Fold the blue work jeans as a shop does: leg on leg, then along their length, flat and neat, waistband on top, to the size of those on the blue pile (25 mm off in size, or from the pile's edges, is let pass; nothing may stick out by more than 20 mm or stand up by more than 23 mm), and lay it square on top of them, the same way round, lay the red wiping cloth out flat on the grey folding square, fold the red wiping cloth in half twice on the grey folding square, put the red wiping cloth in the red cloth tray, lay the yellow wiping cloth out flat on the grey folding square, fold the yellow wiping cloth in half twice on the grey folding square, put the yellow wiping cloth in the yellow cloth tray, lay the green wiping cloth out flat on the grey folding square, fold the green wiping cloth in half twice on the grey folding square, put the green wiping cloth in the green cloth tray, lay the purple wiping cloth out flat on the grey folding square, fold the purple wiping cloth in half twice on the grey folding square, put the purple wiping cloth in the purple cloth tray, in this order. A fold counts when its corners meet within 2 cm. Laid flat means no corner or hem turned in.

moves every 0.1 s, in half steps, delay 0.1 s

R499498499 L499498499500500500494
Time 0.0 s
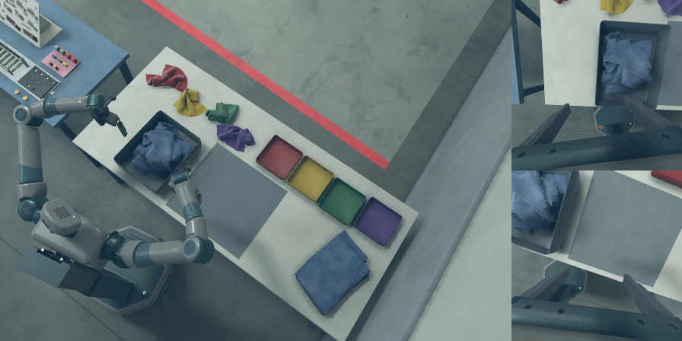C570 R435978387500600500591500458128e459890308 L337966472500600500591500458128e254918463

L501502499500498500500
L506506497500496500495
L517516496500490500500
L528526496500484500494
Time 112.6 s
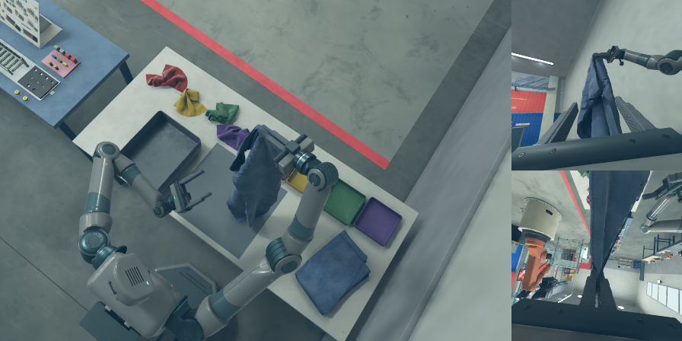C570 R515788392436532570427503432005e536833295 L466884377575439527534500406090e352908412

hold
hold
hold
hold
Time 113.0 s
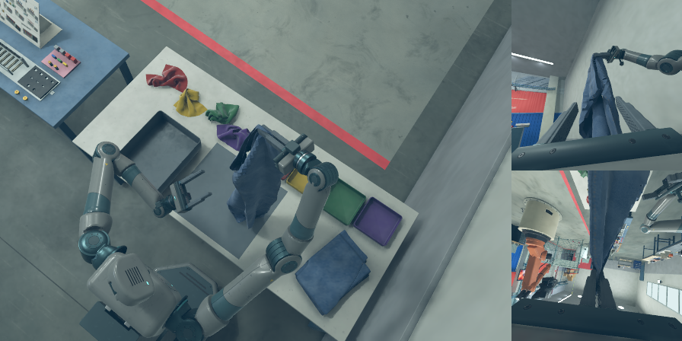C570 R515788392436532570427503432005e536832295 L466884377575439527534500406090e352908412

hold
hold
hold
hold
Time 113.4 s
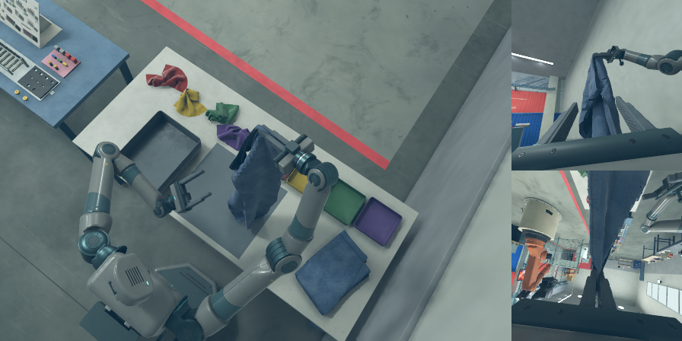C570 R515788392436532570427503432005e536832295 L466884377575439527534500406090e352908412

hold
hold
hold
hold
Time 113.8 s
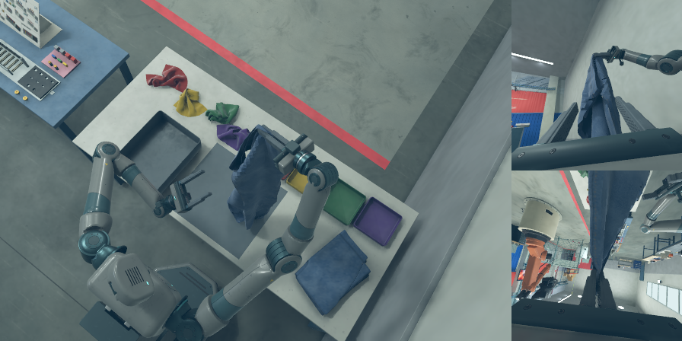C570 R515788392436532570427503432005e536832295 L466884377575439527534500406090e352908412

hold
hold
hold
hold
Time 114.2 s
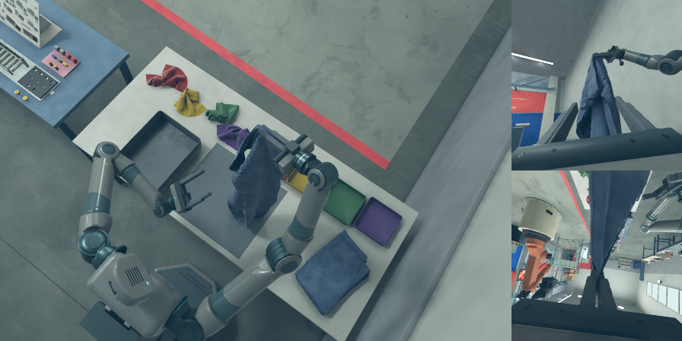C570 R515788392436532570427503432005e536832295 L466884377575439527534500406090e352908412

hold
hold
hold
hold
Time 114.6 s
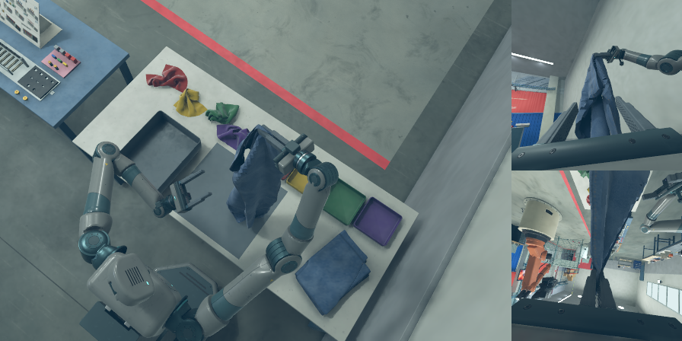C570 R515788392436532570427503432005e536832295 L466884377575439527534500406090e352908412

hold
hold
hold
hold
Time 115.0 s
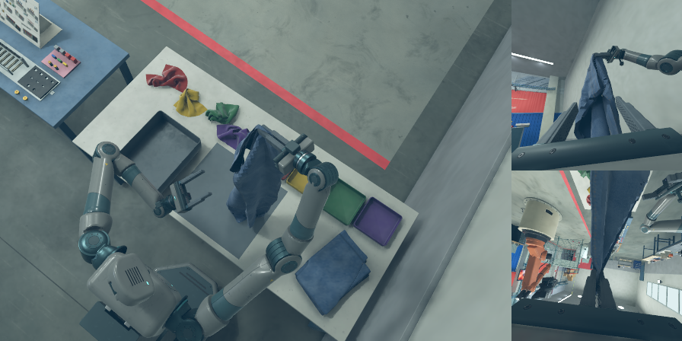C570 R515788392436532570427503432005e536833295 L466884377575439527534500406090e352908412

hold
hold
hold
hold
